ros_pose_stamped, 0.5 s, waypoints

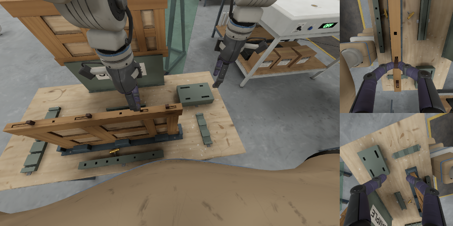R 376 -218 310, 0 1 -100, -93 36 0, 45, tips 0 -31 146, 0 30 146. L 298 64 319, 0 0 -100, 100 1 0, 3, tips 0 10 145, 0 -10 145. Base. Camera 86 -10 609, 49 -6 -87, -13 -99 0
right_pose: {position: {x: 0.3759, y: -0.2185, z: 0.3096}, orientation: {x: -0.563, y: 0.826, z: 0.002, w: 0.002}}
right_gripper: {position: 0.0447}
right_thumb: {thumb_x: 0.0000, thumb_y: -0.0310, thumb_z: 0.1456}
right_index: {index_x: 0.0000, index_y: 0.0303, index_z: 0.1462}
left_pose: {position: {x: 0.2981, y: 0.0639, z: 0.3192}, orientation: {x: -0.704, y: -0.711, z: -0.002, w: 0.002}}
left_gripper: {position: 0.0031}
left_thumb: {thumb_x: 0.0000, thumb_y: 0.0097, thumb_z: 0.1446}
left_index: {index_x: 0.0000, index_y: -0.0100, index_z: 0.1454}
base: {forward: 0.0000, left: 0.0000, turn_left: 0.000}

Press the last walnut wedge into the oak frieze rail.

right_pose: {position: {x: 0.3759, y: -0.2184, z: 0.3096}, orientation: {x: -0.563, y: 0.826, z: 0.002, w: 0.002}}
right_gripper: {position: 0.0449}
right_thumb: {thumb_x: 0.0000, thumb_y: -0.0315, thumb_z: 0.1456}
right_index: {index_x: 0.0000, index_y: 0.0310, index_z: 0.1461}
left_pose: {position: {x: 0.2992, y: 0.0643, z: 0.3094}, orientation: {x: -0.704, y: -0.710, z: 0.018, w: 0.008}}
left_gripper: {position: 0.0000}
left_thumb: {thumb_x: 0.0000, thumb_y: -0.0141, thumb_z: 0.1305}
left_index: {index_x: 0.0000, index_y: 0.0253, index_z: 0.1223}
